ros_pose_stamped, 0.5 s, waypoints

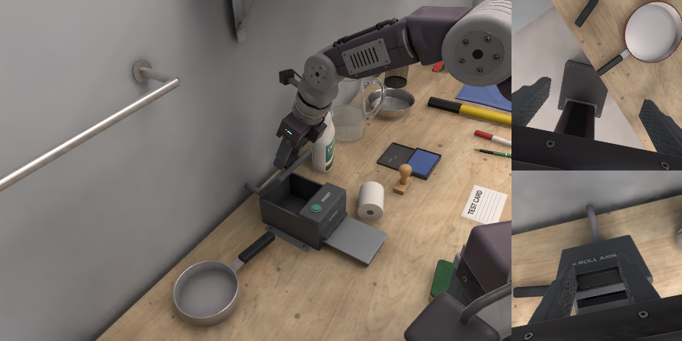R 464 -633 194, 29 -29 -91, -71 -71 0, 50. L 407 -19 421, 0 0 -100, 0 -100 0, 110. Camera 547 62 740, -1 -77 -64, -99 10 -11
right_pose: {position: {x: 0.4642, y: -0.6334, z: 0.1943}, orientation: {x: 0.904, y: -0.374, z: 0.193, w: 0.081}}
right_gripper: {position: 0.0499}
left_pose: {position: {x: 0.4067, y: -0.0194, z: 0.4205}, orientation: {x: -1.000, y: -0.001, z: 0.000, w: 0.001}}
left_gripper: {position: 0.1100}

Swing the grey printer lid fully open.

right_pose: {position: {x: 0.4807, y: -0.6487, z: 0.2023}, orientation: {x: 0.899, y: -0.372, z: 0.213, w: 0.089}}
right_gripper: {position: 0.0468}
left_pose: {position: {x: 0.4068, y: -0.0190, z: 0.4203}, orientation: {x: -1.000, y: -0.001, z: 0.000, w: 0.001}}
